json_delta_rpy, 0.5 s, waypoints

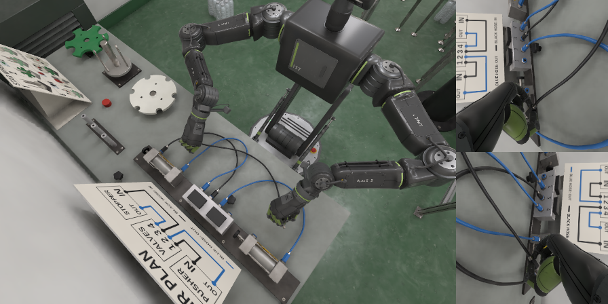R 584 -198 76, 38 -49 -79, 68 73 -13, 2, tips 19 34 106, 18 58 107, 6 45 63, -10 44 56, -22 42 50. L 579 261 75, 38 47 -80, -68 73 10, 3, tips 18 -34 106, 18 -59 108, 7 -45 62, -10 -43 56, -22 -42 51. Base. Camera 748 200 885, -28 -28 -92, -66 75 -3

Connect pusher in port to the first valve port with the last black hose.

{"right": {"position": {"x": 37.9, "y": 105.4, "z": 0.0}, "rotation": {"roll": 1.1, "pitch": 5.0, "yaw": 19.8}, "grip": 0.00, "thumb": {"thumb_x": 1.9, "thumb_y": 21.8, "thumb_z": -13.1}, "index": {"index_x": 5.2, "index_y": -20.9, "index_z": -14.0}, "middle": {"middle_x": 0.0, "middle_y": 0.2, "middle_z": -0.3}, "ring": {"ring_x": -0.1, "ring_y": 0.0, "ring_z": 0.1}, "little": {"little_x": 0.5, "little_y": 0.0, "little_z": 0.4}}, "left": {"position": {"x": 41.1, "y": -15.6, "z": -1.5}, "rotation": {"roll": -2.0, "pitch": 4.0, "yaw": -20.3}, "grip": 0.00, "thumb": {"thumb_x": 1.9, "thumb_y": -21.8, "thumb_z": -14.0}, "index": {"index_x": 4.9, "index_y": 20.9, "index_z": -14.9}, "middle": {"middle_x": 0.0, "middle_y": 0.1, "middle_z": -0.6}, "ring": {"ring_x": -0.1, "ring_y": 0.0, "ring_z": 0.0}, "little": {"little_x": 0.3, "little_y": 0.0, "little_z": 0.1}}, "base": {"forward": 0.2, "left": 0.0, "turn_left": 0.0}}
